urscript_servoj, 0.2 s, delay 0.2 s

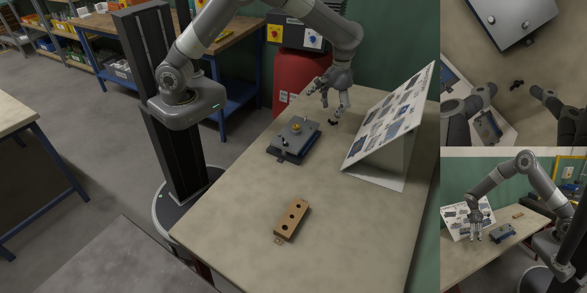R joints -36 38 17 89 -31 64 -118, 472 442 100, 1 -1 -100, -92 38 -1, 55, tips 0 -40 176, 30 124 157, 0 38 178, -30 123 159. Torso joints 710. Base. Camera 907 -425 725, -62 43 -66, 64 76 -10
servoj([-0.6210, 0.6700, 0.2882, 1.5575, -0.5338, 1.1135, -2.0618])
rq_move(162)
set_thumb([0.000, -0.040, 0.176])
set_index([0.030, 0.124, 0.157])
set_middle([0.000, 0.038, 0.178])
set_ring([-0.030, 0.123, 0.159])
set_torso([0.710])
set_base([0.000, 0.000, 0.0000])

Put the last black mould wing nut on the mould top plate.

servoj([-0.5814, 0.7735, 0.4010, 1.4847, -0.6515, 1.1162, -2.5378])
set_index([0.030, 0.124, 0.158])
set_ring([-0.030, 0.125, 0.157])
set_base([0.000, 0.000, -0.0001])
